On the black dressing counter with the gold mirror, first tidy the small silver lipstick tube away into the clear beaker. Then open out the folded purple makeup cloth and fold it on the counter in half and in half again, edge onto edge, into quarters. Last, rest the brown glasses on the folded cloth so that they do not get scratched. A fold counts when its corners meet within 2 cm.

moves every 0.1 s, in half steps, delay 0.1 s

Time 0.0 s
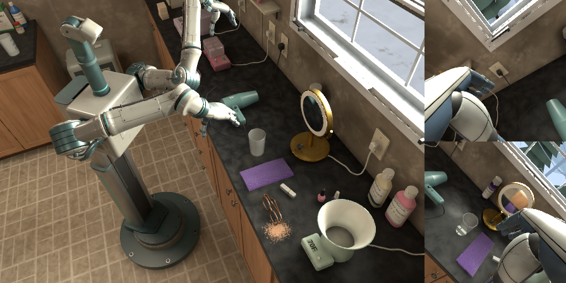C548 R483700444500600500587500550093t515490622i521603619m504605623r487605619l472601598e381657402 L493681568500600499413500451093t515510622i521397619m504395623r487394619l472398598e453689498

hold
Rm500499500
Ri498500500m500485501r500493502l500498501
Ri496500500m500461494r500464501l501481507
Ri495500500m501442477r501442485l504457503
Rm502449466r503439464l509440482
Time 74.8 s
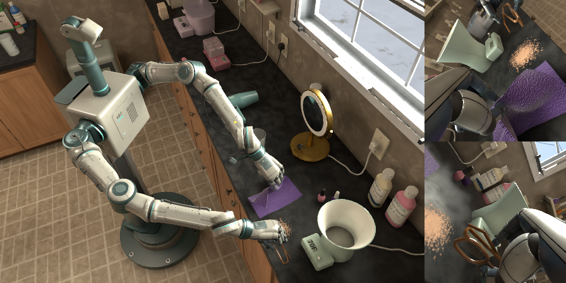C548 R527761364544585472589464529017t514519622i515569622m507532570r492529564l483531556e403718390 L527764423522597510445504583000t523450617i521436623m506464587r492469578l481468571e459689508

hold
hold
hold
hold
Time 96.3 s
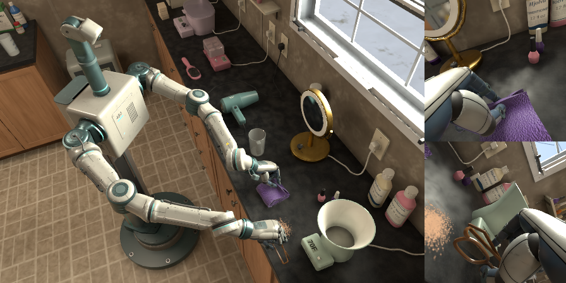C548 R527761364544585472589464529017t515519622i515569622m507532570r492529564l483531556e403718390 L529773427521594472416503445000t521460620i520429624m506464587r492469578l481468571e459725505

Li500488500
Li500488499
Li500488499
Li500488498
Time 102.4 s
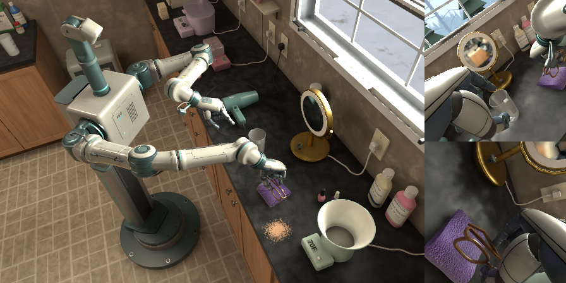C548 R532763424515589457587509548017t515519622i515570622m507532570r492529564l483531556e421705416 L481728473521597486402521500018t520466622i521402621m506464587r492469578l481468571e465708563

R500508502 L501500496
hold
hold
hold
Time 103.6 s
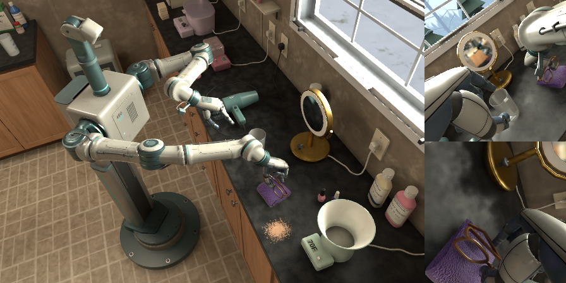C548 R534769428511589456586514549017t515519622i515570622m507532570r492529564l483531556e425711426 L481728472521597486402521500018t520466622i521402621m506464587r492469578l481468571e465707563

hold
R500500500
hold
hold
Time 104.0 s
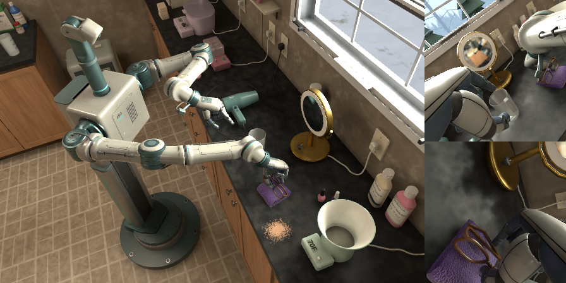C548 R534769429511589456586514549017t515519622i515570622m507532570r492529564l483531556e425711427 L481728473521597486402521500018t520466622i521402621m506464587r492469578l481468571e465707563

hold
Rt501506499i501495499r500500499
Rt500501500i500501500r500500499l500500499
Rt500498500i500502500r499500500l500500499
Rt500495500i500504500r499500500l500500501
Rt500489500i500511501m500500503r500500503l500499504
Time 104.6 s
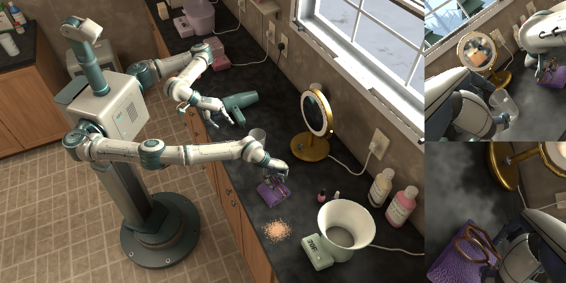C548 R534769429511589456586514549020t515518622i515572623m507532570r492529564l483531556e425711426 L481728473521597486402521500018t520466622i521402621m506464587r492469578l481468571e465707563

Ri500514500m500499507r500501507l500500505
Rt500494500m500502509r500501505l500501509
Rm500502509l500501506
Rm499503509r500501503l501500506
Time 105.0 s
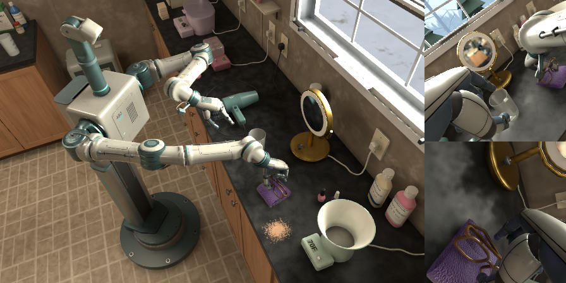C548 R534770428511589456586514549036t515508622i515586623m507533578r491529571l482531563e425711426 L481728473521597486402521500018t520466622i521402621m506464587r492469578l481468571e465707563

Ri500501500m499503507r500501503l500500505
Rr500501503
Rm500501502r500501503
Rr500501503l501501502
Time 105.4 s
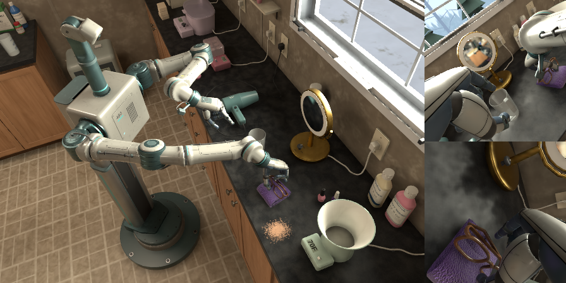C548 R534770428511589456586514549039t515508622i515587623m506536586r492531576l482531568e425711426 L481728473521597486402521500018t520466622i521402621m506464587r492469578l481468571e465707563

R500482500m500500501l501501502
R500452500l500501502
R498430498
R495424493
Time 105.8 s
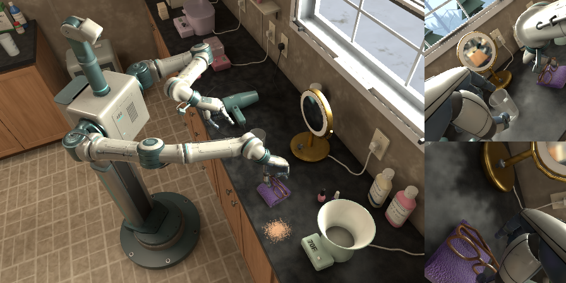C548 R534759428511589456586514549039t515508622i515587623m506536587r492532578l482532570e424706425 L481728473521597486402521500018t520466622i521402621m506464587r492469578l481468571e465707563

R484432473505504497500l500501501e481462449
R468442443511508493500
R453450419515508492500
R446456412516508490500
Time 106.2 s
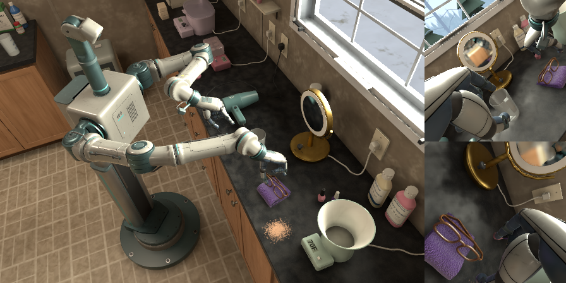C548 R528748418513591461589507546039t515508622i515587623m506536587r492532578l481532570e416697409 L481729473521597486402521500018t520466622i521402621m506464587r492469578l481468571e465707563

R444456411516510490500e428476407 L500500500
R444456413515510492500e429488419
R446456412516510490500e429492429
R446456410518510490500e428500437
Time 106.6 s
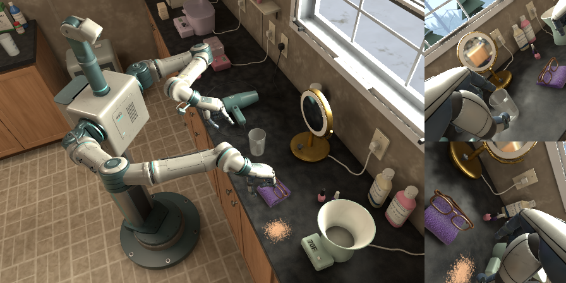C548 R515737397519594471592493539039t515508622i515587623m506536587r492532578l481532570e400693391 L481729473521597486402521500018t520466622i521402621m506464587r492469578l481468571e465707563

R457468429513508494500e445502458
R479486465
R497498495
hold
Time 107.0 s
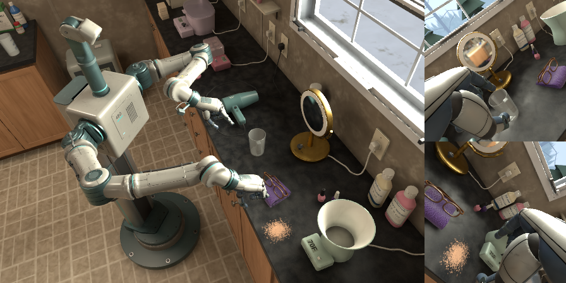C548 R510733390521595475593490536039t515508622i515587623m506536587r492532578l481532570e393694385 L481728473521597486402521500018t520466622i521402621m506464587r492469578l481468571e465707563

R502500500500500500500
hold
hold
hold
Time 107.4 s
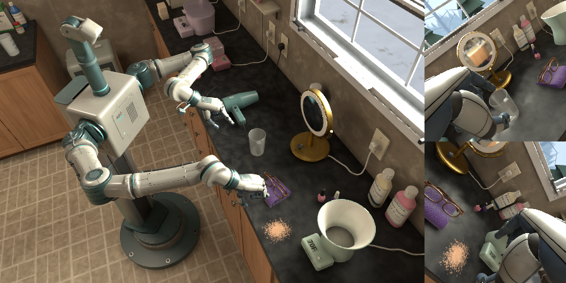C548 R511733390521595475593489536039t515508622i515587623m506536587r492532578l481532570e393694385 L481728473521597486402521500018t520466622i521402621m506464587r492469578l481468571e465707563

hold
hold
hold
hold
hold
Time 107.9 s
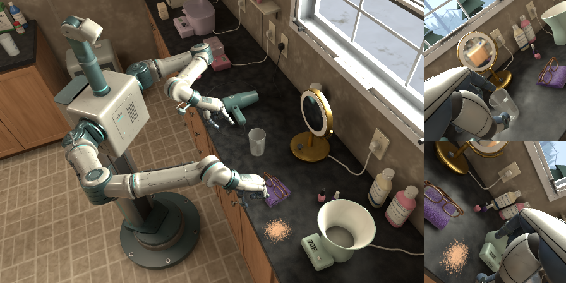C548 R511733390521595475593489536039t515508622i515587623m506536587r492532578l481532570e393694385 L481729473521597486402521500018t520466622i521402621m506464587r492469578l481468571e465707563

hold
hold
hold
hold
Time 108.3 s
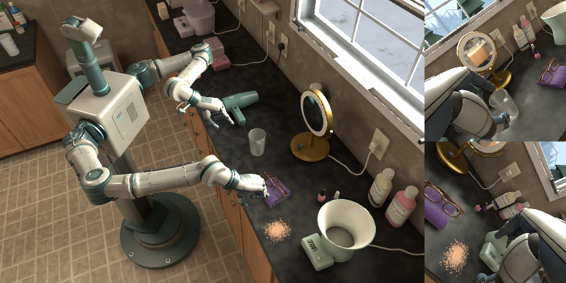C548 R511733390520595475593490536039t515508622i515587623m506536587r492532578l481532570e393694385 L481729473521597486402521500018t520466622i521402621m506464587r492469578l481468571e465707563

hold
hold
hold
hold
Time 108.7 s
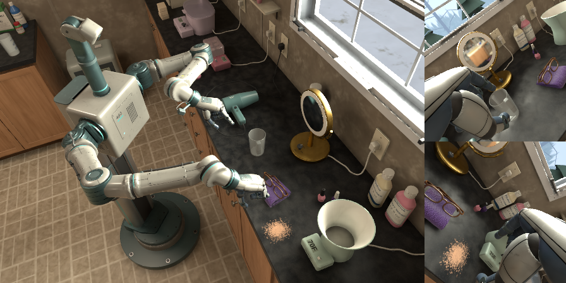C548 R511733390521595475593490536039t515508622i515587623m506536587r492532578l481532570e393694385 L481729473521597486402521500018t520466622i521402621m506464587r492469578l481468571e465707563

done
